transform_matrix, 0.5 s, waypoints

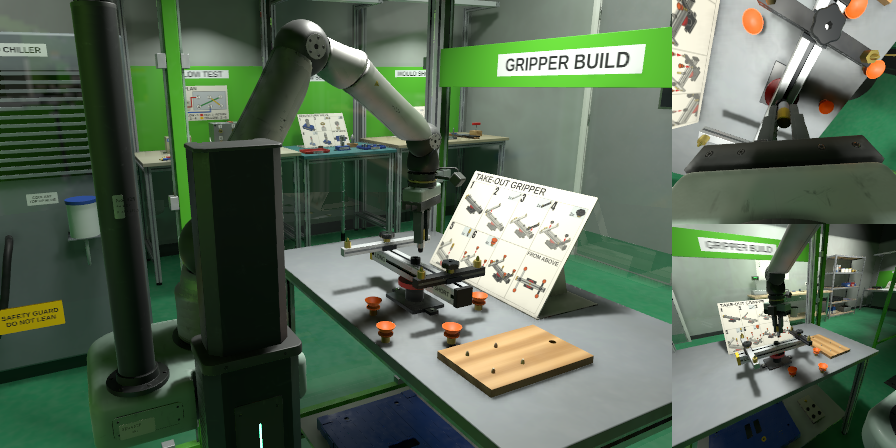R 144 -501 170, -1 0 -100, -51 86 0, 17. Base. Camera -831 186 518, 87 -42 -26, -44 -90 -1
matrix: -0.860 -0.511 -0.006 0.144 -0.511 0.860 -0.002 -0.501 0.006 0.001 -1.000 0.170; gripper: 0.017
base: 0.000 0.000 0.000

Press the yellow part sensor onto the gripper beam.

matrix: -0.859 -0.511 -0.003 0.159 -0.511 0.859 -0.002 -0.499 0.003 -0.001 -1.000 0.163; gripper: 0.000
